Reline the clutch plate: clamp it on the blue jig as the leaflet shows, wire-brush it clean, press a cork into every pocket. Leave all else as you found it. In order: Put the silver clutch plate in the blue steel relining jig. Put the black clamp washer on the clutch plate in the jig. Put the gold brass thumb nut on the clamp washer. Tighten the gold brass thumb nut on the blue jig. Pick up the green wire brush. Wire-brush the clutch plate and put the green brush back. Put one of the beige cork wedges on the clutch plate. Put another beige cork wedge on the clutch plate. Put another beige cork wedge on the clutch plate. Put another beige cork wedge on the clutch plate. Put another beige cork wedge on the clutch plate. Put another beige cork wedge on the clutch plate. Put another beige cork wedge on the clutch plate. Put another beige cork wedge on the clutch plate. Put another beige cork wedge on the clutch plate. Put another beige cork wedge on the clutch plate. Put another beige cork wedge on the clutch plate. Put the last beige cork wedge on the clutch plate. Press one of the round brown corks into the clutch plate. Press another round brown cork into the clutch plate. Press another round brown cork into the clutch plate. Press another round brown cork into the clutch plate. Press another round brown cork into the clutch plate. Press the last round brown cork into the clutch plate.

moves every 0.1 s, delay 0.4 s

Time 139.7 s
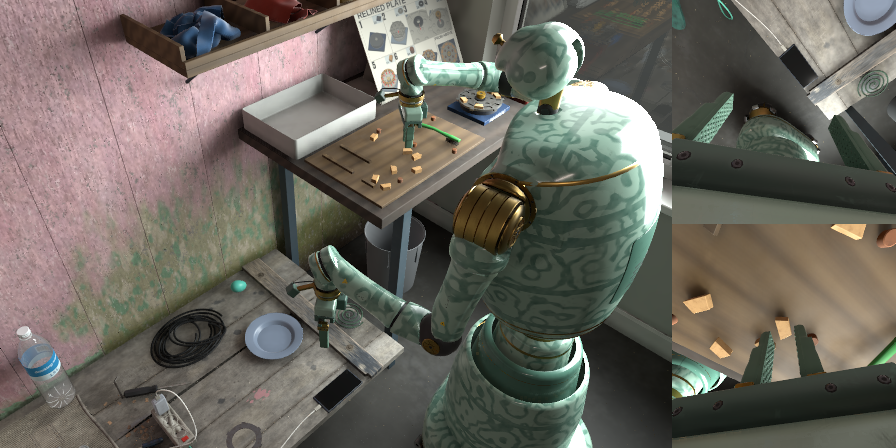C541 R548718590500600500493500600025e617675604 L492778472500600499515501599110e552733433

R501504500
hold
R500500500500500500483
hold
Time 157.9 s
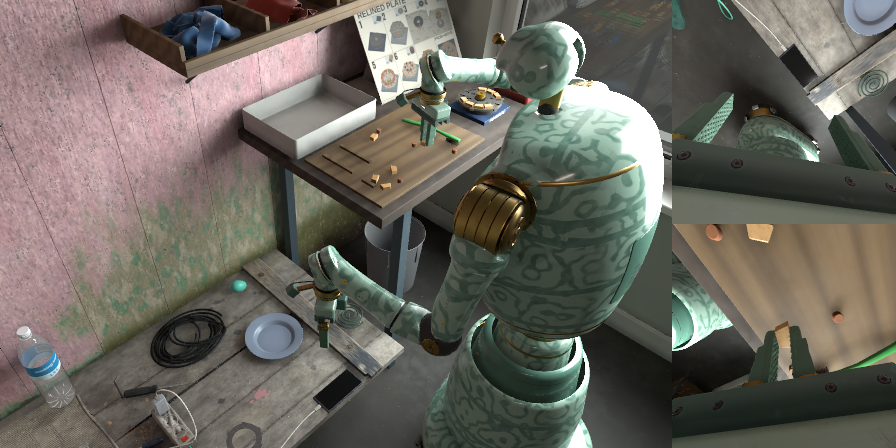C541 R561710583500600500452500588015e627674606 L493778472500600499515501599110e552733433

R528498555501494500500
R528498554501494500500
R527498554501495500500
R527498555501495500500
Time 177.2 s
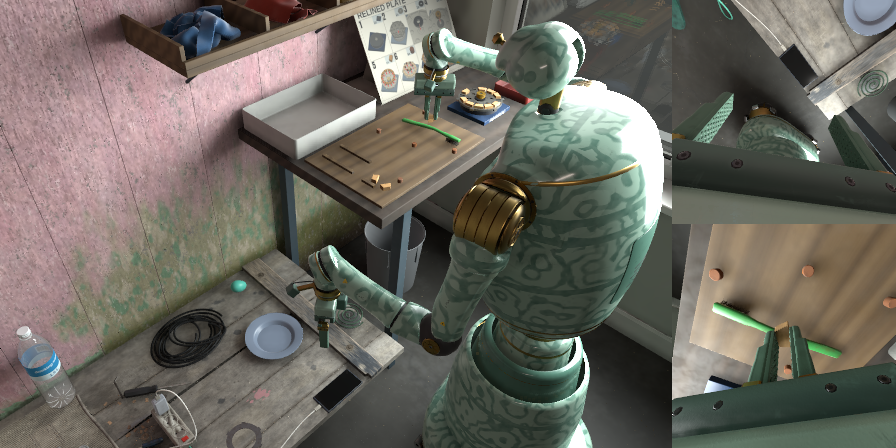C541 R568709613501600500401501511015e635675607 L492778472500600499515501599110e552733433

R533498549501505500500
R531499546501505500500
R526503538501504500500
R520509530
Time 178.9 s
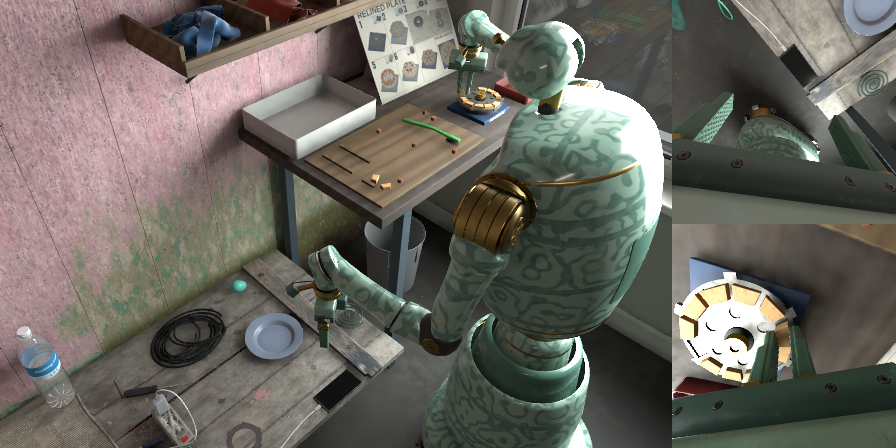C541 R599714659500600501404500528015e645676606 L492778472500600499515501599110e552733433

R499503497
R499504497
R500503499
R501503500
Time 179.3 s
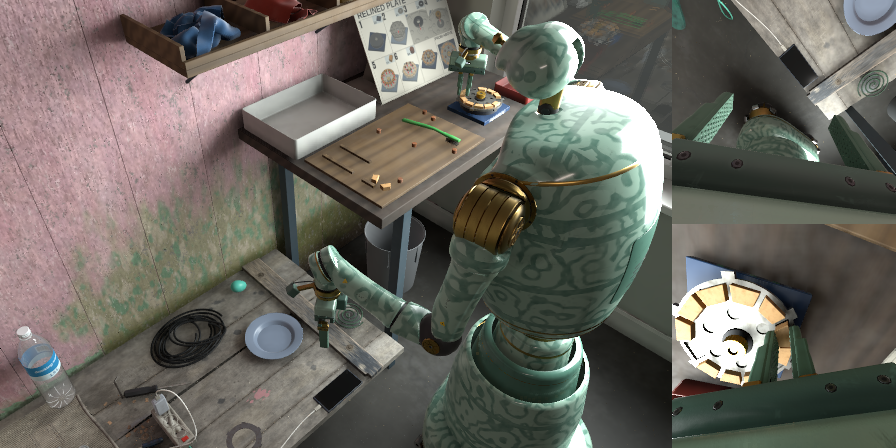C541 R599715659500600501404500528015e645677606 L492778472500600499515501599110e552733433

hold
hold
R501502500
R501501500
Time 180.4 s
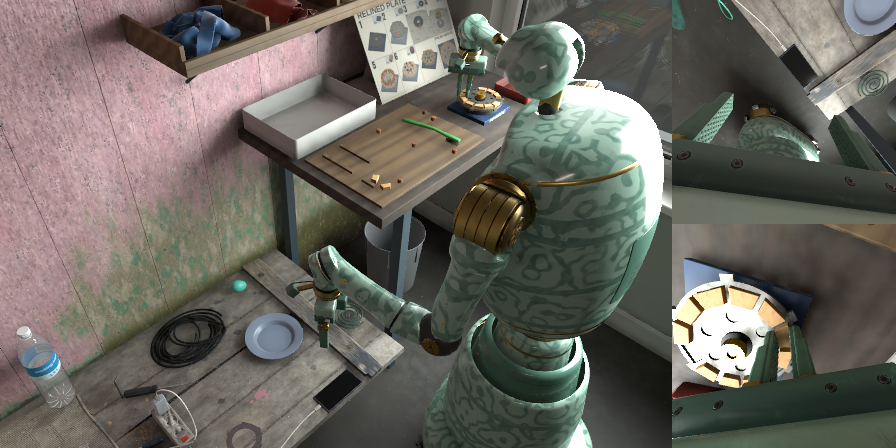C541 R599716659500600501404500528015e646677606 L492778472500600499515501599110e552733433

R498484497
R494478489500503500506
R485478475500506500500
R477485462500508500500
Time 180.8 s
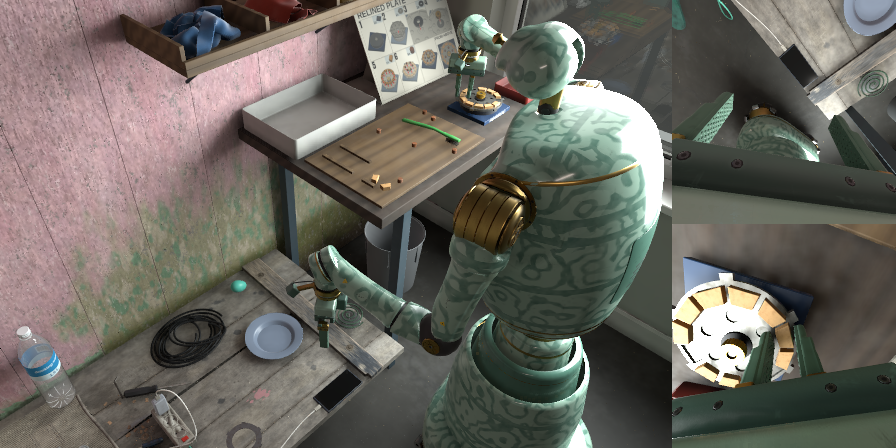C541 R599717659501600500404501528025e645677606 L492778472500600499515501599110e552733433

R471494452499511500500
R468500447499513500500
R467501446499514500500
R466501445499515501500
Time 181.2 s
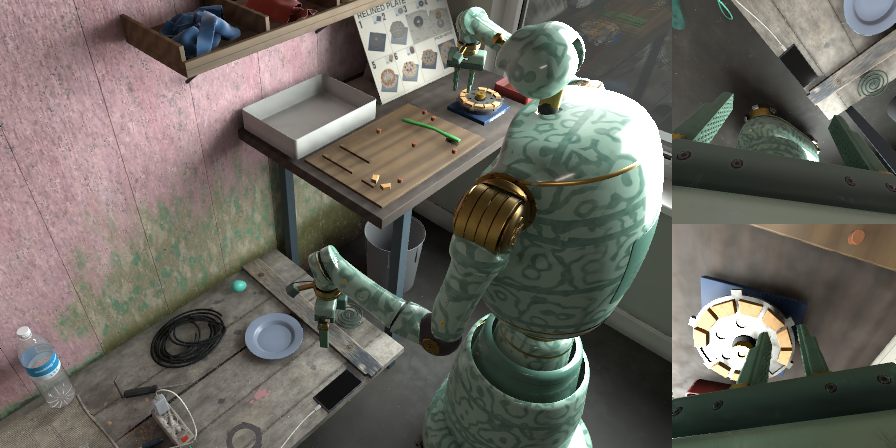C541 R595709653501600501405501532031e647674606 L493778472500600499515501599110e552733433

R466502445499516501500
R467502445499516500500
R467501445499516500500e470501501
R466501445499517500500e465501500
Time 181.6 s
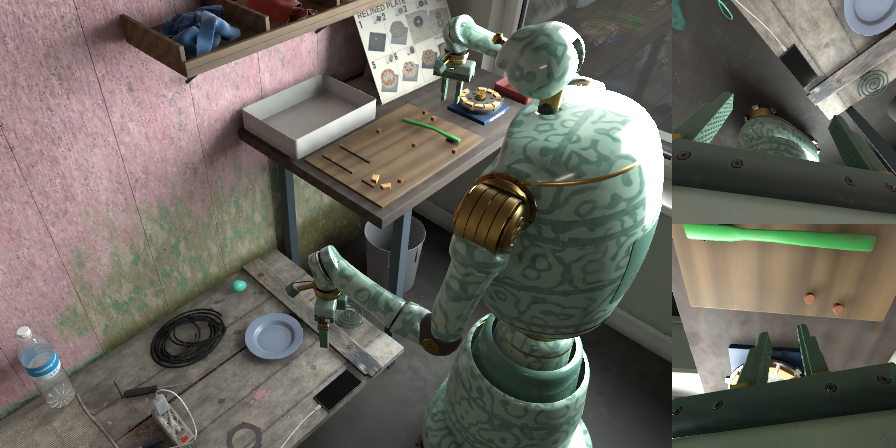C541 R582708631501600501413500549031e647672607 L492778472500600499515501599110e552733433

R466501445499517500500e462498498
R467501446500516500500e459497496
R467501446500516500500e457496493
R467501446499515500500e455496490
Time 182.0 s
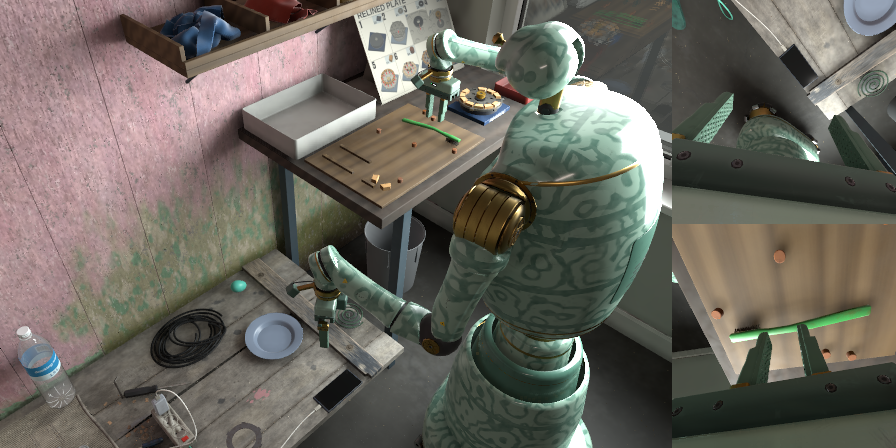C541 R567709607501600501428500569031e637672607 L492778472500600499515501599110e552733433

R467500446499515501500e454495486
R468501447500514501500e453495482
R468501448500512501500e454495478
R471504453500510501500e459498476
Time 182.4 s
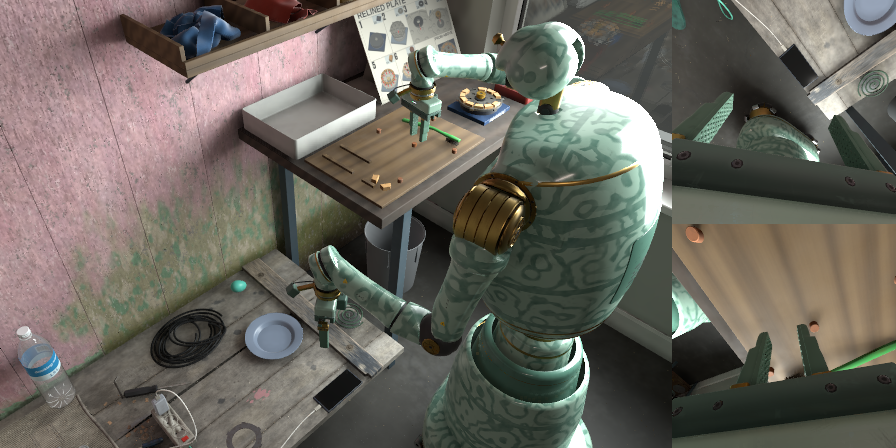C541 R552710583501600501448500585031e618670605 L493778472500600499515501599110e552733433

R476508461500508500500e468503478
R483512473499505501500
R491516485499503501500
R497514493
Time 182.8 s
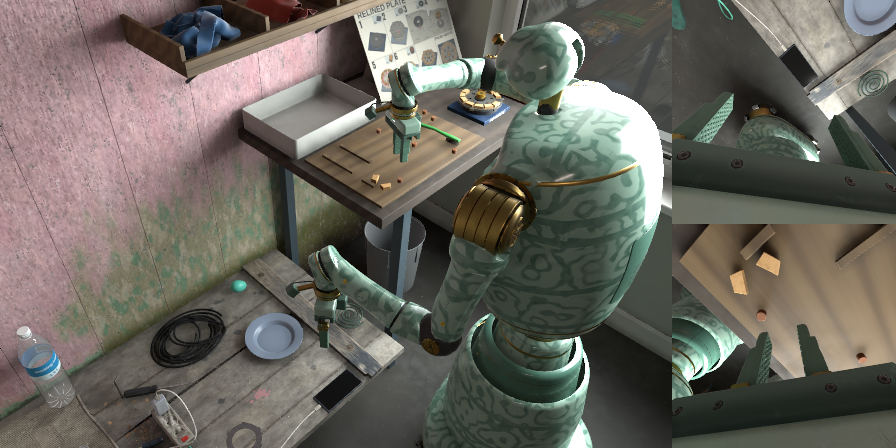C541 R538710560501600501467499594031e597668597 L492778472500600499515501599110e552733433

R499506497
hold
R500500500
hold
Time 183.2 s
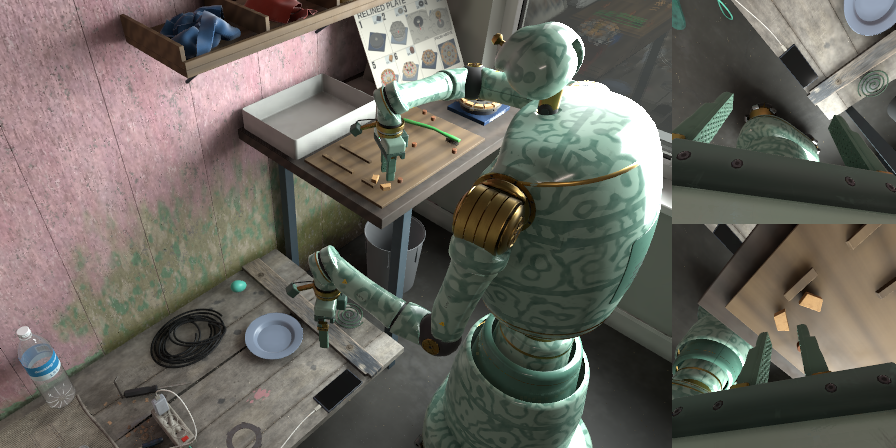C541 R530716547501600501476500597031e587670590 L492778472500600499515501599110e552733433

R500503500
R500508501
R500511501
R500510500
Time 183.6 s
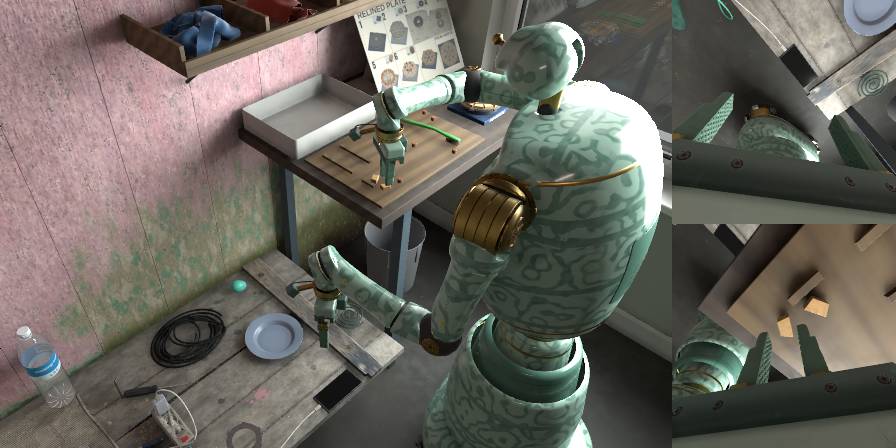C541 R530717547501600500476500597031e587672589 L492778472500600499515501599110e552733433

R500508500
R500505500
R500503500
hold
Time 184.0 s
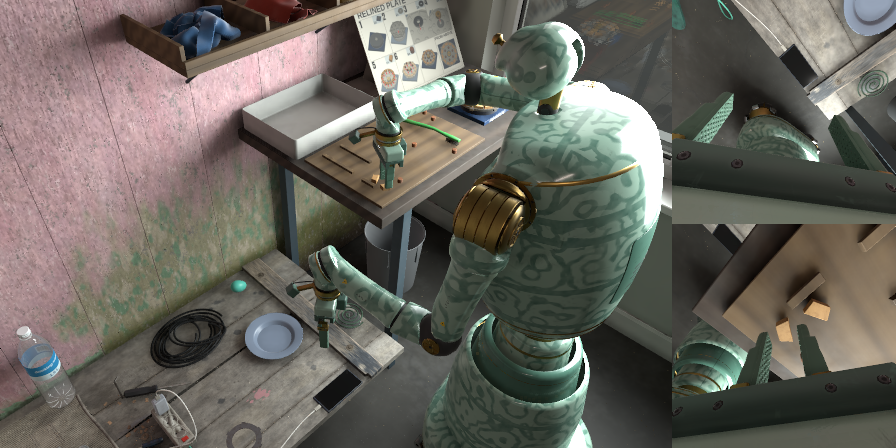C541 R530721547501600500476500597031e588674589 L492778472500600499515501599110e552733433

R501500499500500500478
hold
hold
hold
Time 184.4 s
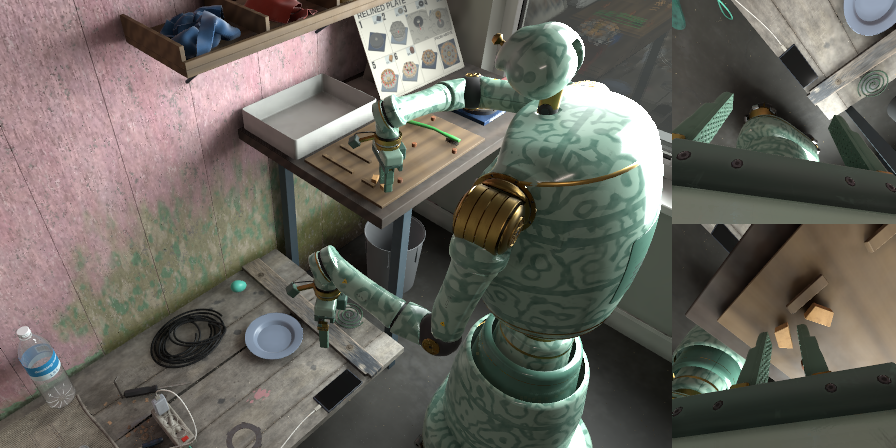C541 R530723547501600500476500597031e588676588 L492778472500600499515501599110e552733433

R500494501
R501483501
R505474507
R513470518
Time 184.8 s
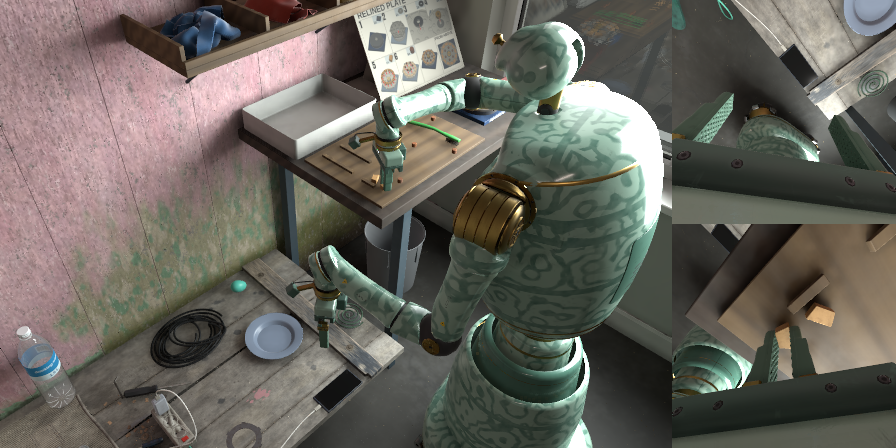C541 R530724547501600500476500597015e588676588 L492778472500600499515501599110e552733433

R522475532e527486522
R530487545e540497525
R534496551
R535499553
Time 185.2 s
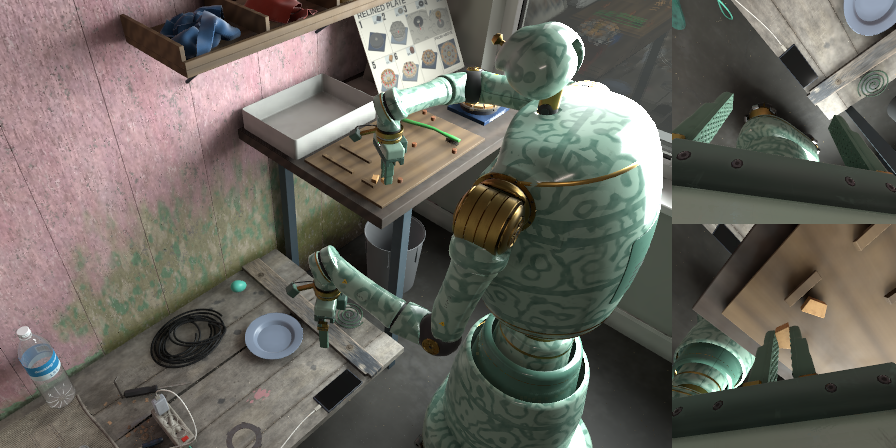C541 R531717548501600500476500597015e588671590 L492778472500600499515501599110e552733433

R535499553
R536498553500500500500e549503513
R536499554
R536499554
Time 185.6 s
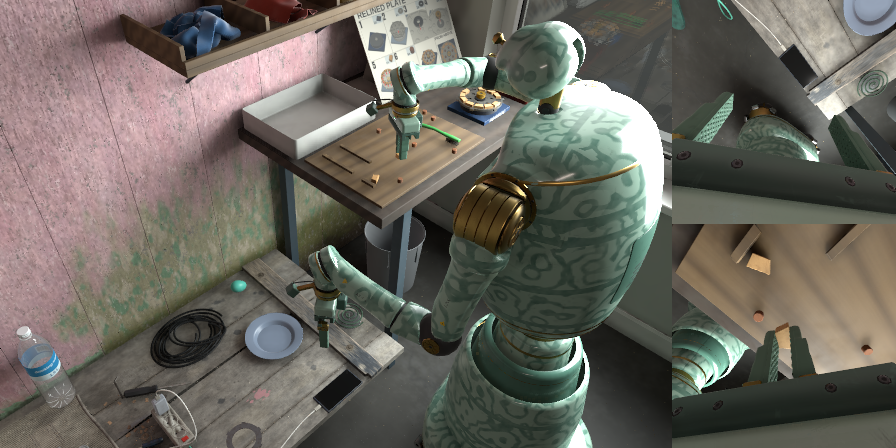C541 R542710567500600500476500597015e605667601 L492778472500600499515501599110e552733433

R535498554
R535498553
R535498553
R536499553
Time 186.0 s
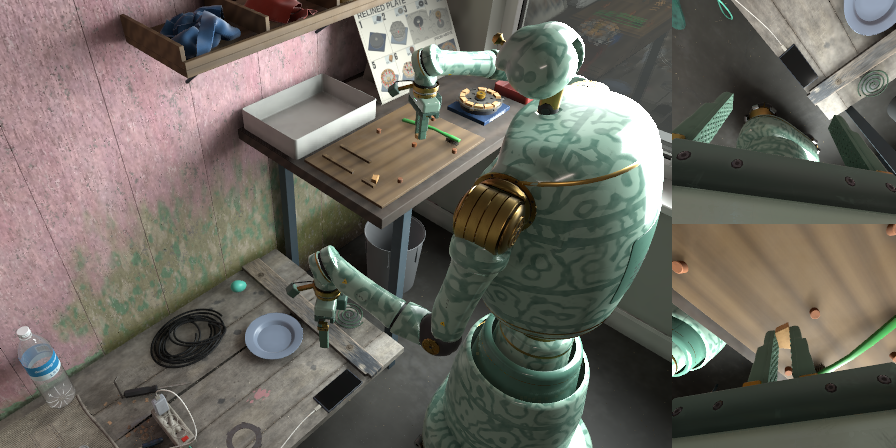C541 R558710590500600500475500597015e627668607 L493778472500600499515501599110e552733433

R536499553
R535498553
R535498553
R535498553
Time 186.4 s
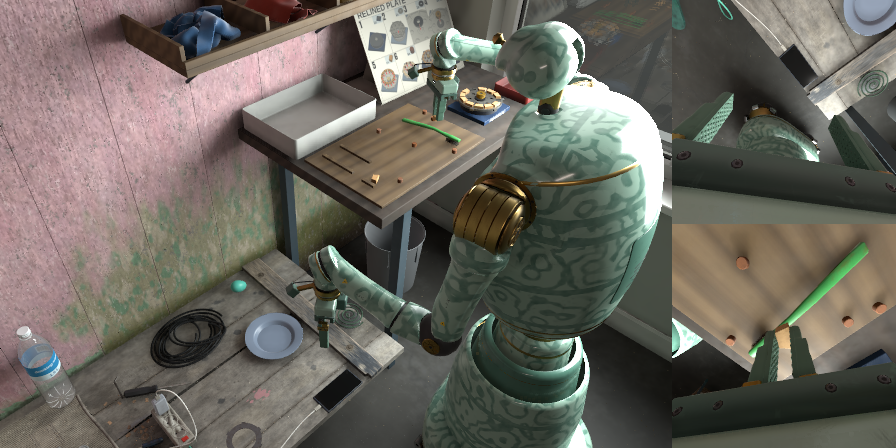C541 R573709614500600500475500597015e644667608 L492778472500600499515501599110e552733433

R534498553
R533498551
R530501546
R525506539502500500500
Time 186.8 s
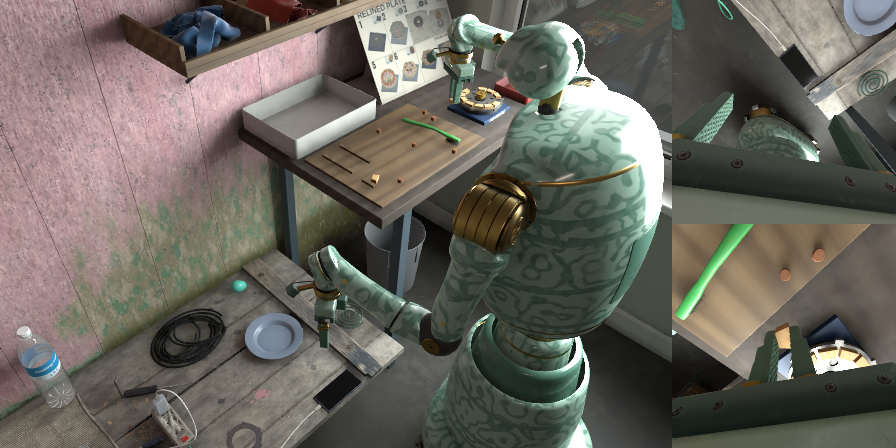C541 R589708638501600499475501597015e653665607 L492778472500600499515501599110e552733433

R517511528
R509516515
R504514506
R501507502
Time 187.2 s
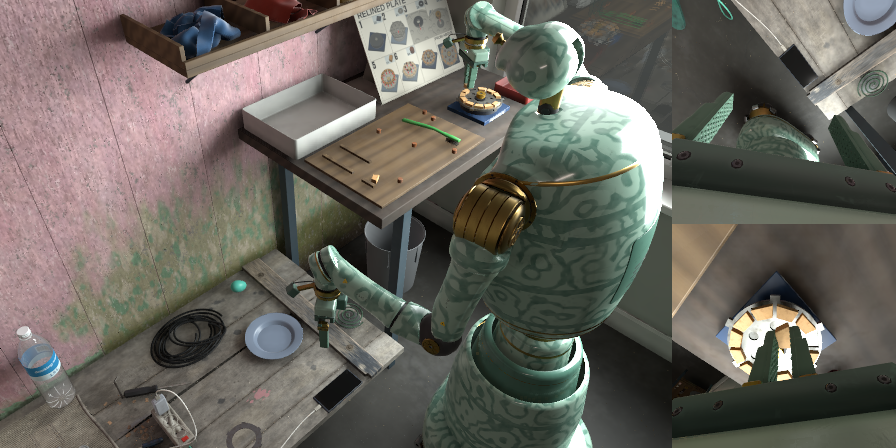C541 R604708660500600499475501597015e650665607 L493778472500600499515501599110e552733433

hold
hold
hold
hold
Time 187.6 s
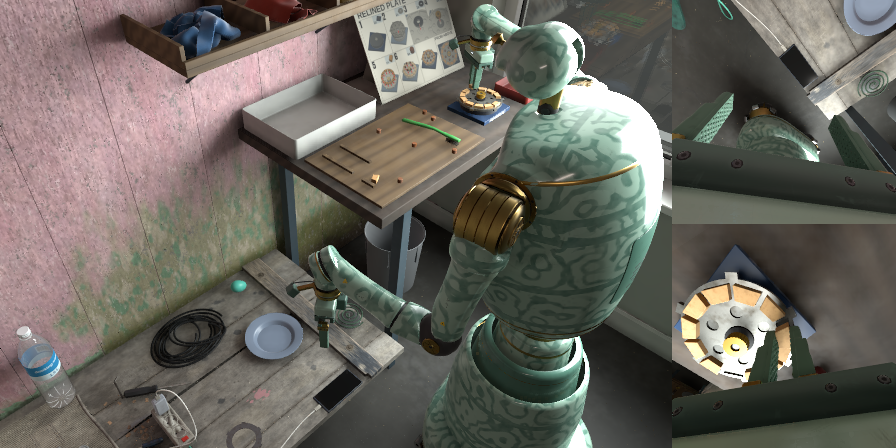C541 R609714669500600500475500597015e647667608 L492778472500600499515501599110e552733433

R501500498500501500500
R501501498
R501503499
R500504499
R498503499
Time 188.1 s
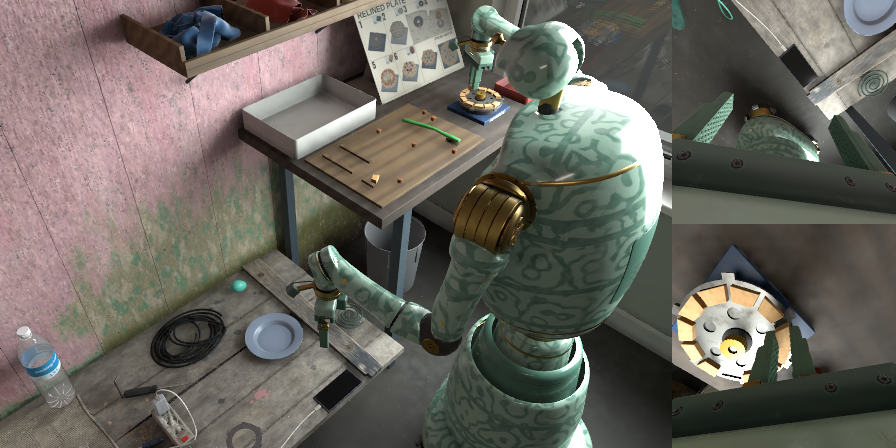C541 R609714669501600500475500597015e647667608 L492778472500600499515501599110e552733433

R498502499
R499503500
R501504500
hold
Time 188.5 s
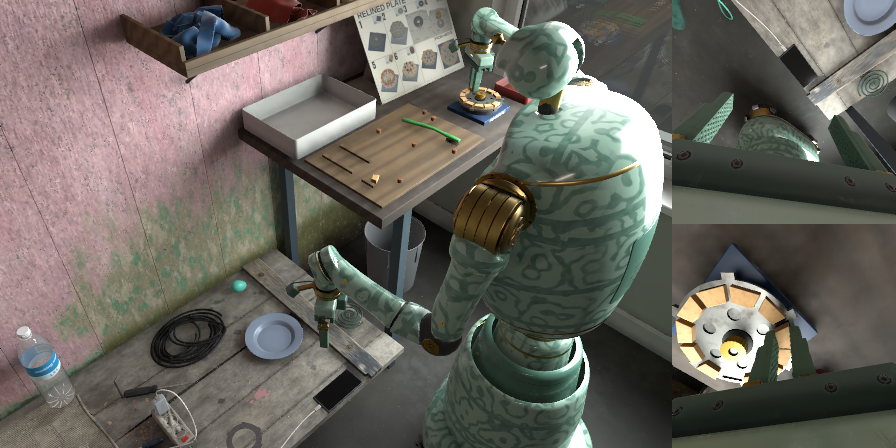C541 R609716668501600500476500597015e648668607 L492778472500600499515501599110e552733433

hold
hold
R501500499
hold
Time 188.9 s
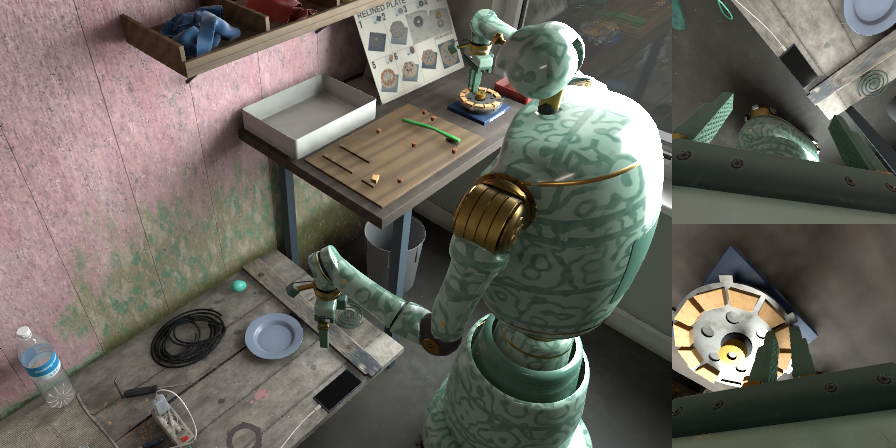C541 R609717668500600500476500597015e647668607 L492778472500600499515501599110e552733433

hold
R501500500500500500514
R501500500500500500510
hold
R500499499
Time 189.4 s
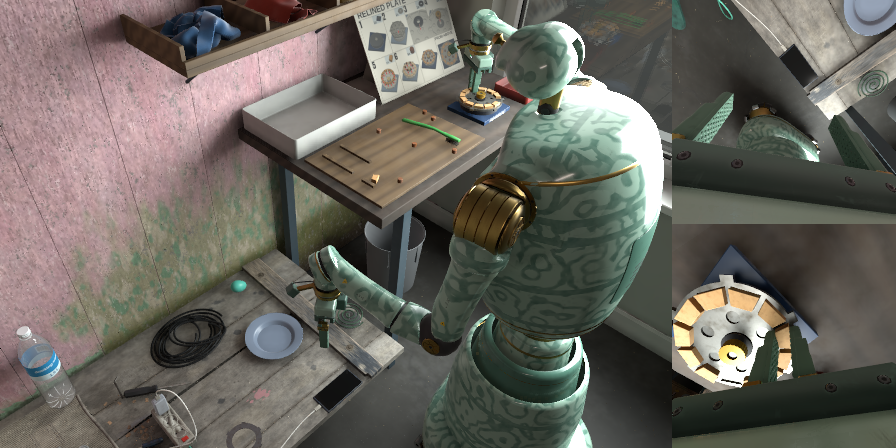C541 R609717668500600501476500597015e648668607 L492778472500600499515501599110e552733433

R499497499
R499489498
R496481495500499500495
R488478484500497500500
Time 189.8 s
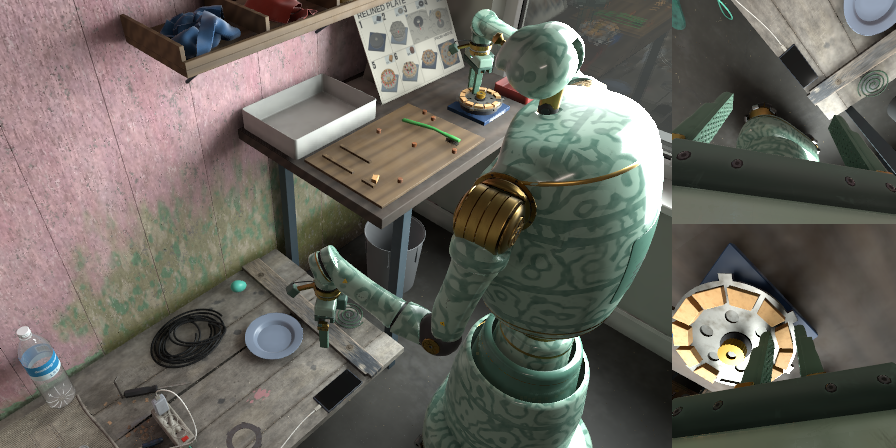C541 R609717668500600501476500597025e648668607 L492778472500600499515501599110e552733433

R479481472500494500500
R471489461499491499500
R465497454499490500500
R462501451499489500500
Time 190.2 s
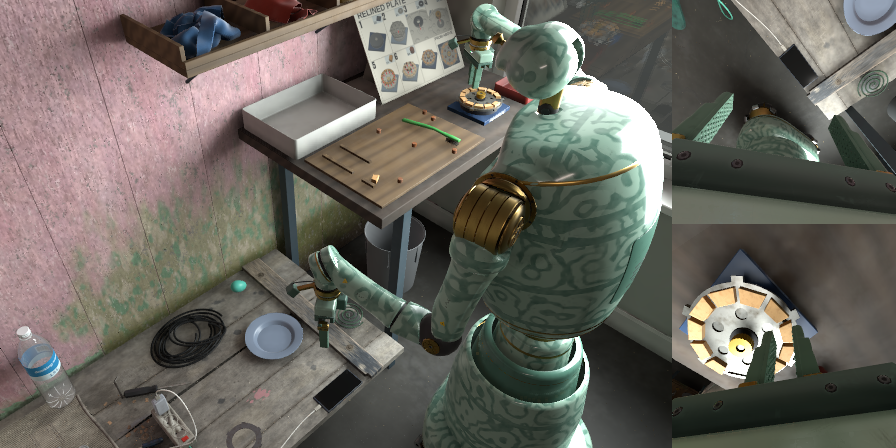C541 R607711666500600501475499597020e648667607 L493778472500600499515501599110e552733433

R462502450499488500500
R462502450499486500500
R462501450498486500500
R462501451498486500500
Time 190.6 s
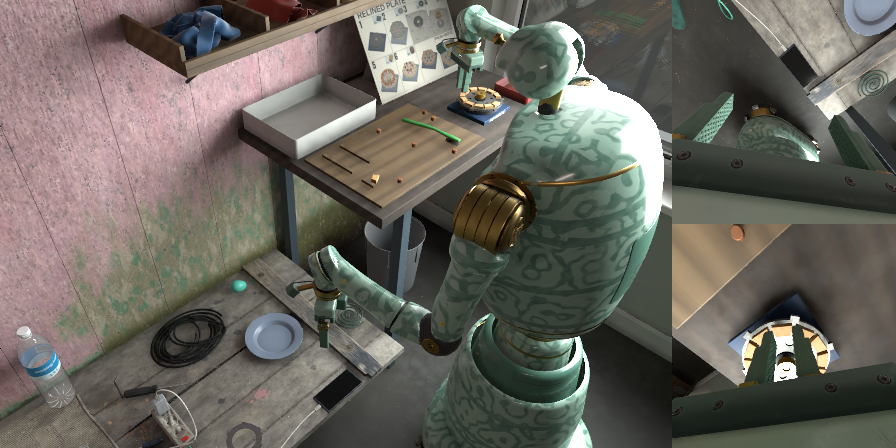C541 R594707649501600501462499593020e651666607 L492778472500600499515501599110e552733433

R461501451499485500500
R461501450499485500500
R462501450499485500500
R463501451500486501500e462508496
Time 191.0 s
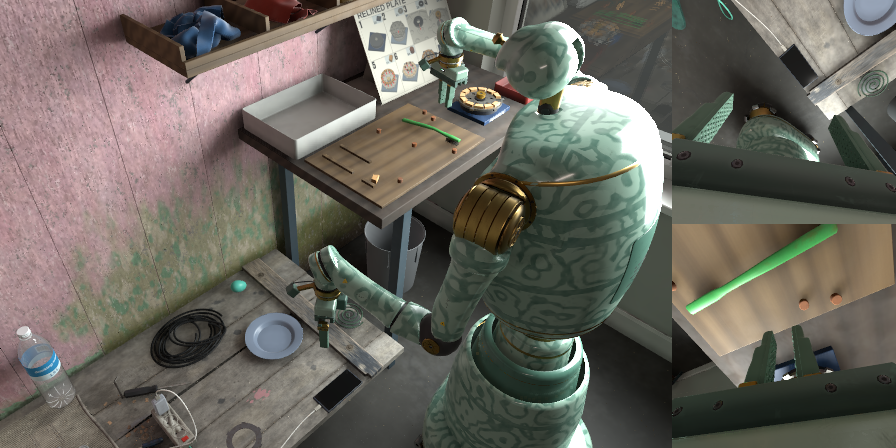C541 R577708627501600501444500583020e646668608 L492778472500600499515501599110e552733433

R463501451500486501500
R463501452499486500500
R463501452499486500500
R463501451499487501500
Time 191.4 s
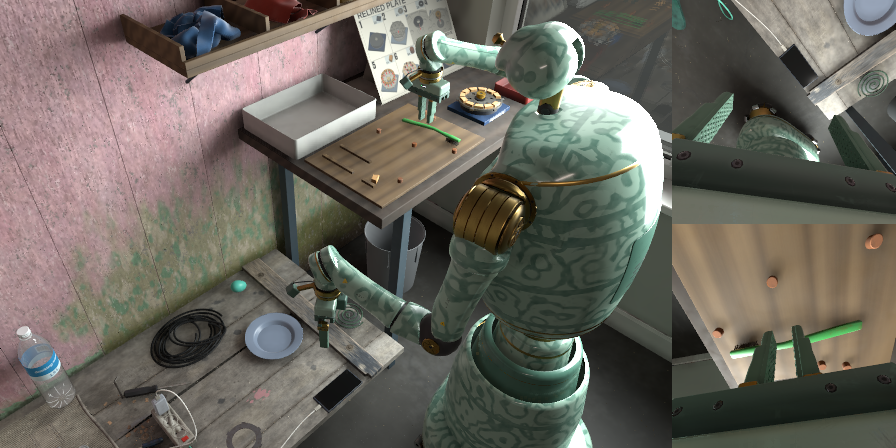C541 R560709605501600501427501568020e632669608 L492778472500600499515501599110e552733433

R463501452500488501500e455505480
R464501453500489500500e455505476
R466502456500491500500e459504474
R472505463500492501500
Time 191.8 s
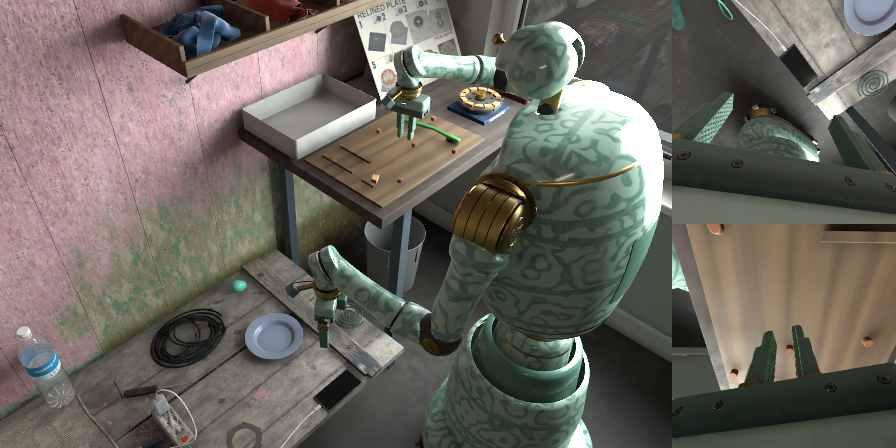C541 R543710584501600500414501551020e613671604 L492778472500600499515501599110e552733433

R478510471499494501500
R486515482499497501500
R493516492500499501500
R498510497
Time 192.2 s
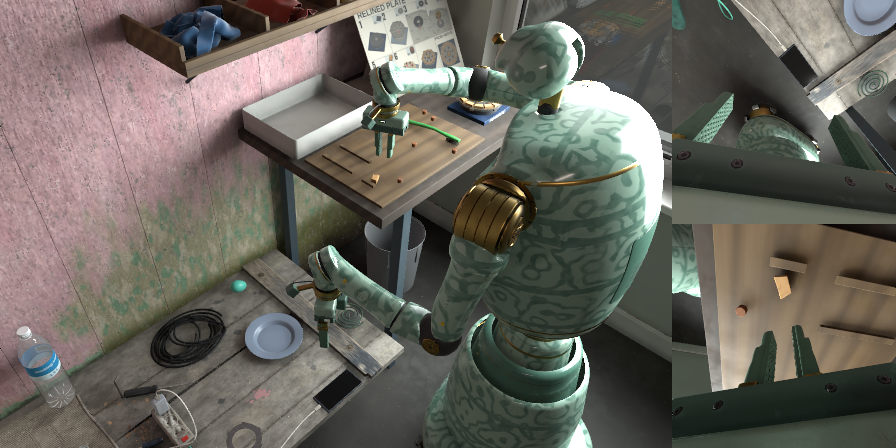C541 R528711563502600501407501536020e593673593 L492778472500600499515501599110e552733433

hold
R501500500
hold
R501501500500499500503
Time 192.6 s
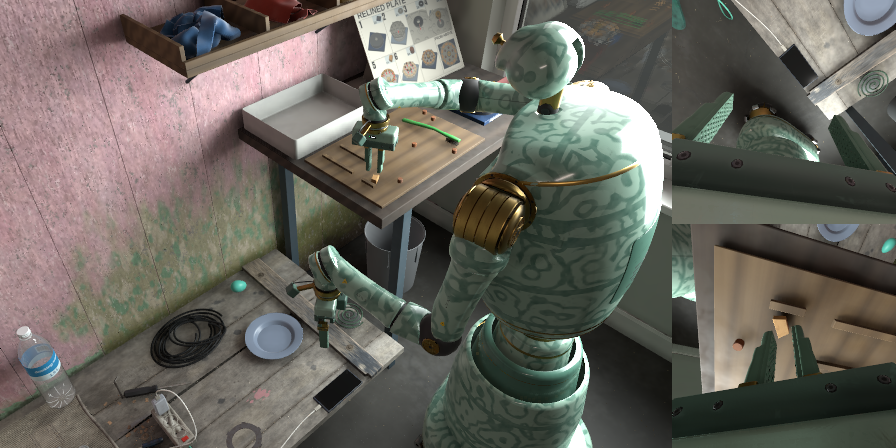C541 R522717556501600501405501532020e586677586 L492778472500600499515501599110e552733433

R502505500500498500500
R503510500500498500496
R503512500500498500500
R502510500
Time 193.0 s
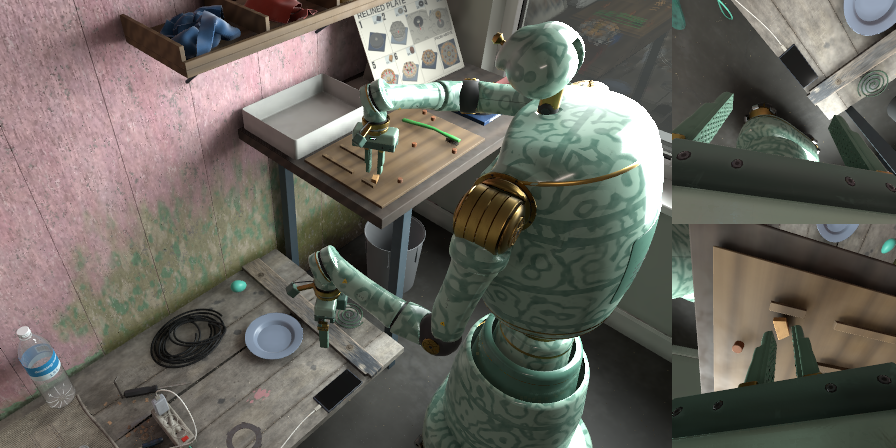C541 R522717556501600500405501532020e586678586 L492778472500600499515501599110e552733433

R501506500
R500504499
R500502500
hold
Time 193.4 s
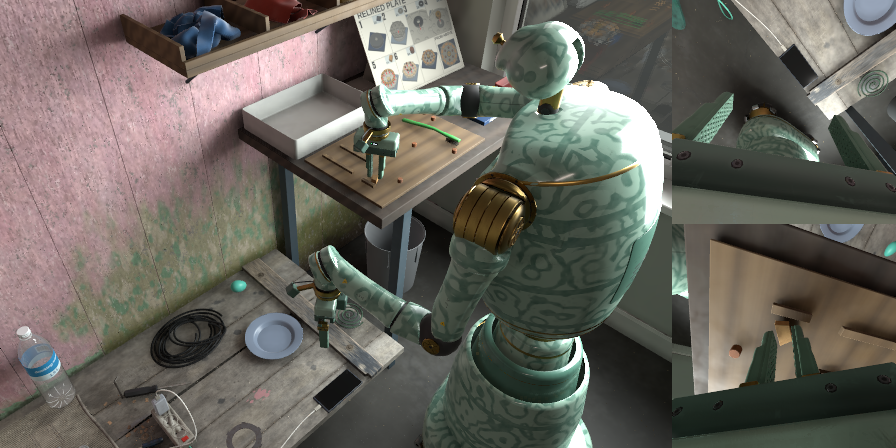C541 R523722556501600500404501529019e587681585 L492778472500600499515501599110e552733433

hold
R501500499500500500489
hold
hold
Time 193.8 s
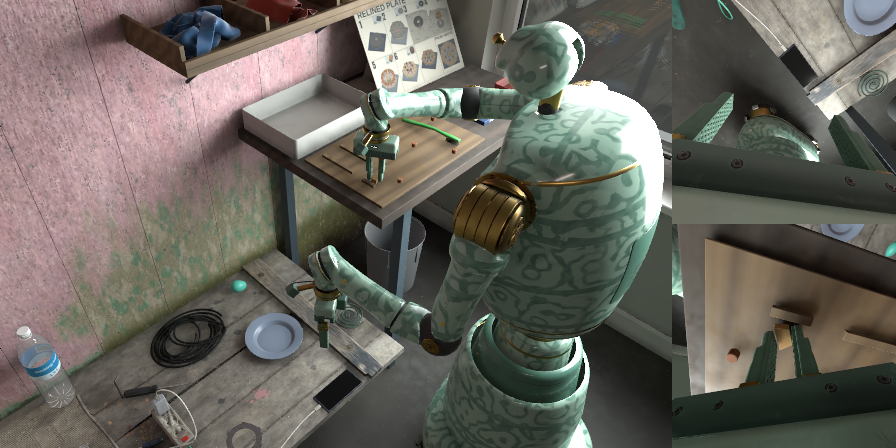C541 R523723556501600500404501529019e587683585 L492778472500600499515501599110e552733433

hold
R500499500
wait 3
R501489500e499496501
R503478502
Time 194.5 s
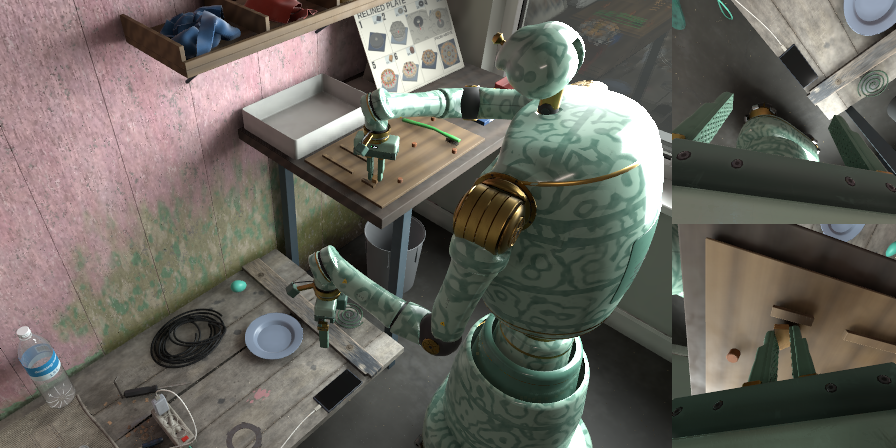C541 R523723556501600500404501529015e587683585 L492778472500600499515501599110e552733433

R511472509
R520471518
R532480530
R542491538
R546497541e550502526
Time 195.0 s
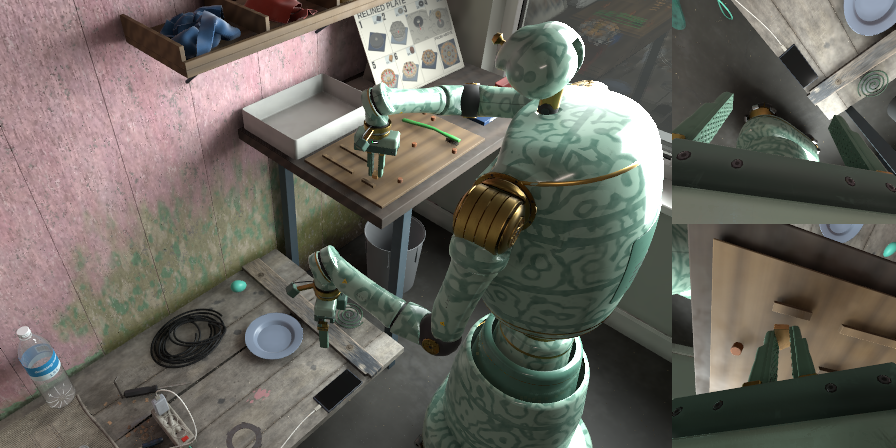C541 R524719557501600500404501529015e587680586 L492778472500600499515501599110e552733433

R547499542
R547499542
R547499542
R546498542e554500509
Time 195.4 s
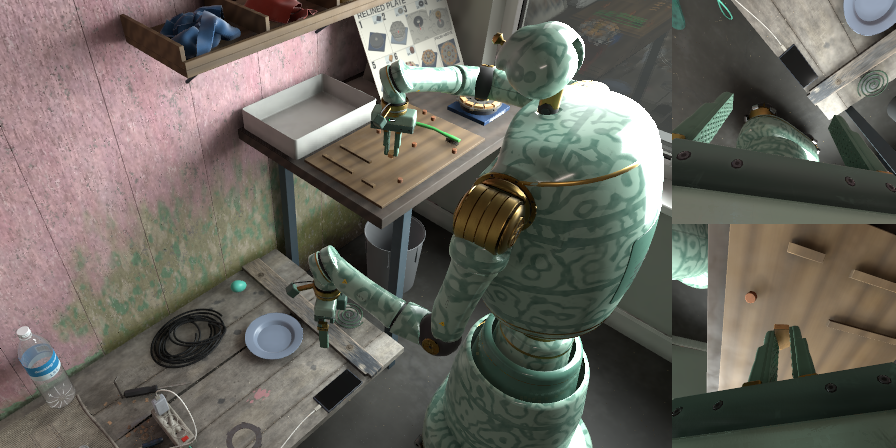C541 R537710569500600501404500529015e600673598 L492778472500600499515501599110e552733433

R546498542500499500500
R547499542
R547499542
R546498542
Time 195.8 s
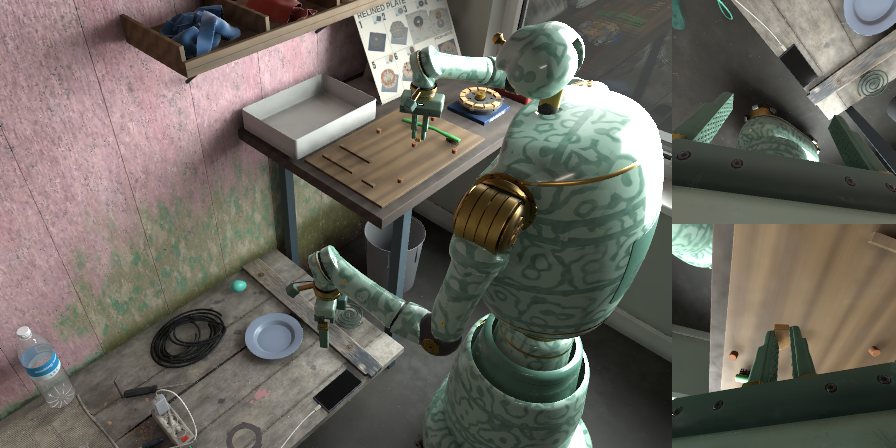C541 R557709588500600500404500529015e624673606 L492778472500600499515501599110e552733433

R545498541
R546498542
R546498542
R546498541
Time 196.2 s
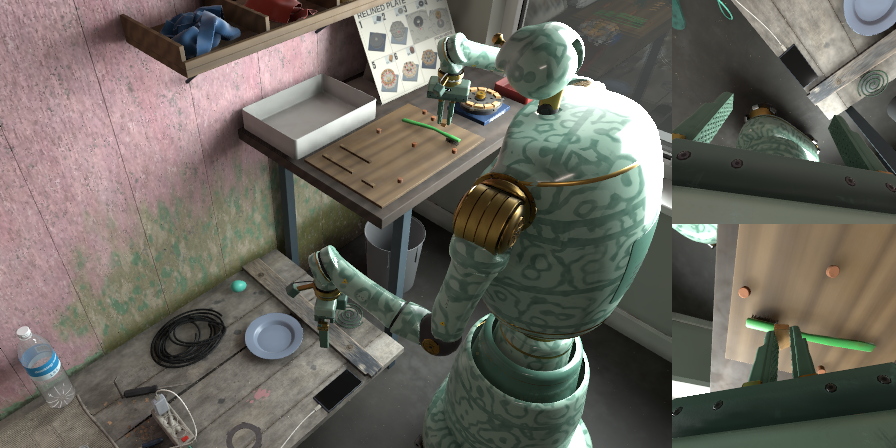C541 R578709606500600500404500528015e647672607 L493778472500600499515501599110e552733433

R545498541
R544498540
R542499538
R536503532
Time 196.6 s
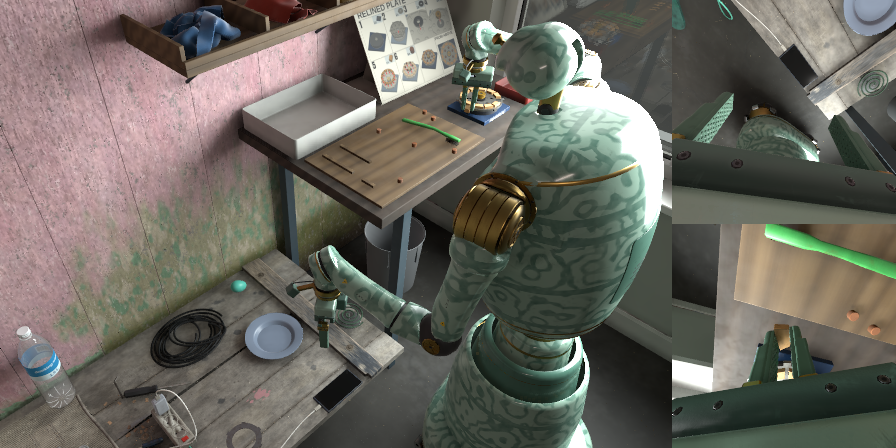C541 R598708625501600500404501528015e665666603 L493778472500600499515501599110e552733433

R528509525
R517514516
R508516507
R502510502
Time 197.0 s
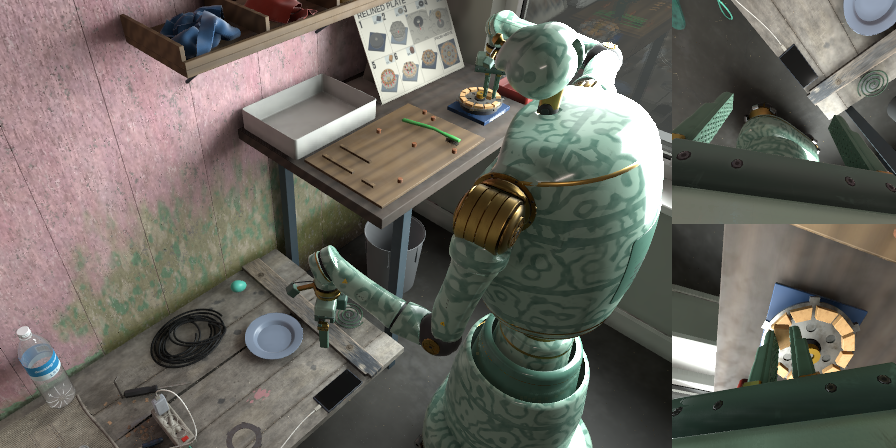C541 R617708643501600500404501528015e674660600 L493778472500600499515501599110e552733433

R500503500
hold
hold
hold
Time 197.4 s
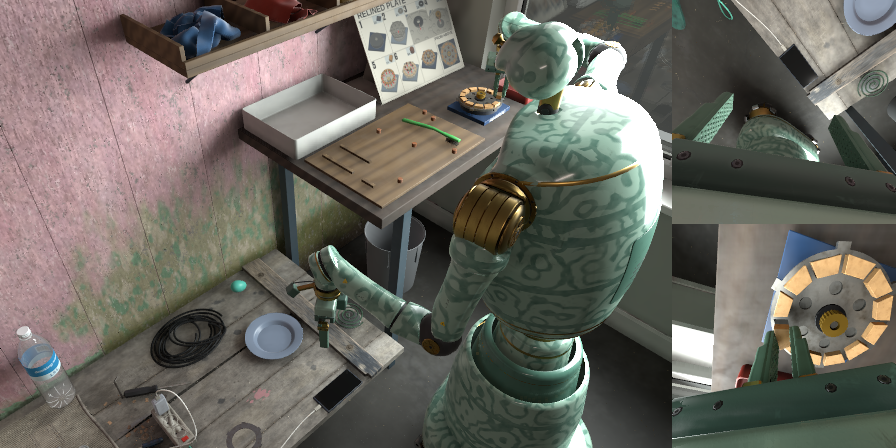C541 R626713651501600500404501528015e676659599 L493778472500600499515501599110e552733433

hold
hold
R499499499
hold
R500500499
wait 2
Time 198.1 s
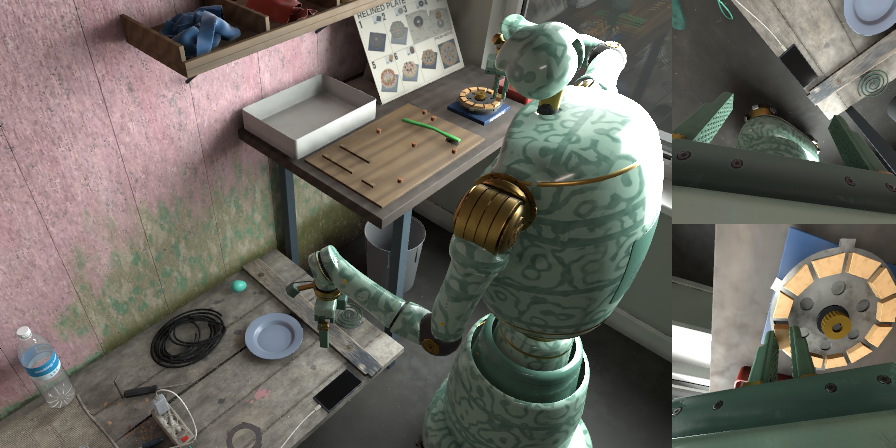C541 R626714651501600500404501528015e675659599 L493778472500600499515501599110e552733433

R502501500
R503503500
R502504500
R501504500
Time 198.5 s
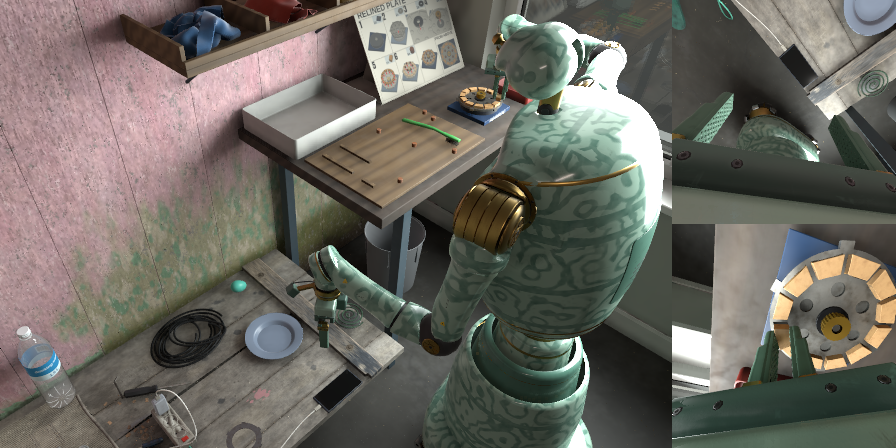C541 R626714651501600500404501528015e675659599 L493778472500600499515501599110e552733433

R499503498
R499502497
R501503499
R501504500
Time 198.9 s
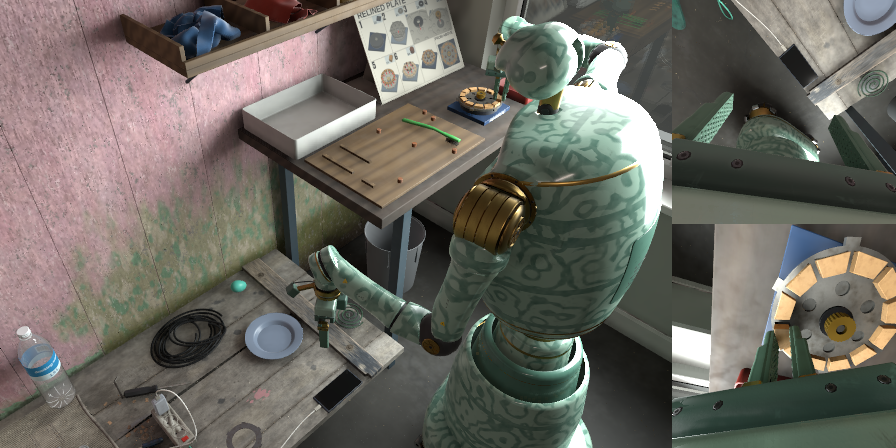C541 R626716651501600500404501528015e676659599 L493778472500600499515501599110e552733433

hold
hold
R501502500
R501501500
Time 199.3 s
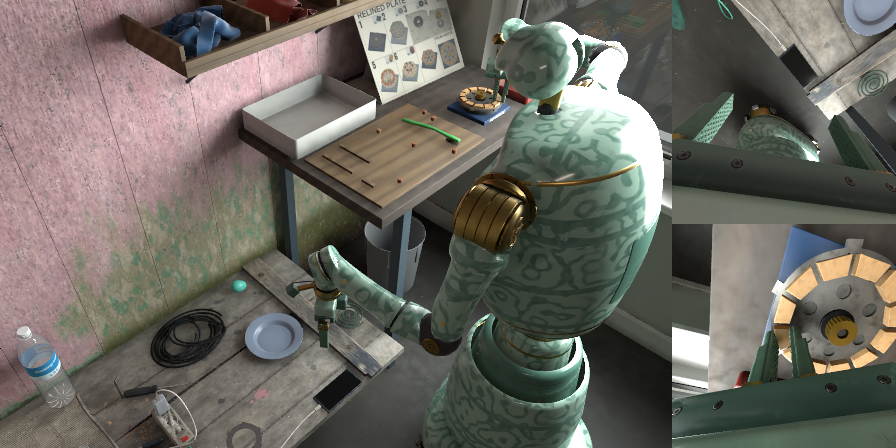C541 R626717651501600501404501528015e676659599 L492778472500600499515501599110e552733433

hold
hold
R501501500500500500514
R501501500500500500510
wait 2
R499494500
